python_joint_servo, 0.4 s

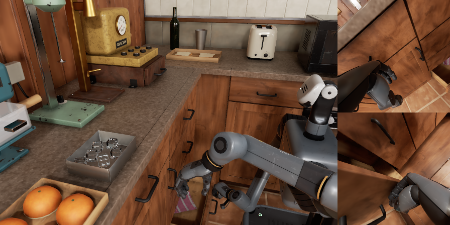R joints 4 35 -72 95 -37 -99 127, 389 -215 230, 29 -33 -90, 59 -68 44, 0, tips 16 41 123, 24 52 125, 6 51 124, -13 51 121. L joints 54 131 -28 142 112 -61 44, 428 291 725, -8 0 -100, -100 0 8, 42, tips 17 -17 123, 26 -76 125, 6 -76 125, -15 -76 121. Torso joints 202. Camera 328 883 1301, 27 -85 -44, -96 -30 -1
right.servo_j([0.074, 0.613, -1.251, 1.656, -0.649, -1.734, 2.214])
right.gripper.move(0.000)
right.move_thumb(0.016, 0.041, 0.123)
right.move_index(0.024, 0.052, 0.125)
right.move_middle(0.006, 0.051, 0.124)
right.move_ring(-0.013, 0.051, 0.121)
left.servo_j([0.944, 2.280, -0.490, 2.473, 1.960, -1.056, 0.773])
left.gripper.move(0.042)
left.move_thumb(0.017, -0.017, 0.123)
left.move_index(0.026, -0.076, 0.125)
left.move_middle(0.006, -0.076, 0.125)
left.move_ring(-0.015, -0.076, 0.121)
torso.move(0.202)

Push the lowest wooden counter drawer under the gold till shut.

right.servo_j([0.238, 0.542, -1.216, 1.461, -0.584, -1.619, 2.174])
right.move_thumb(0.017, 0.045, 0.123)
right.move_index(0.024, 0.051, 0.125)
left.servo_j([0.945, 2.278, -0.488, 2.470, 1.963, -1.061, 0.772])
left.move_middle(0.006, -0.076, 0.124)
torso.move(0.201)
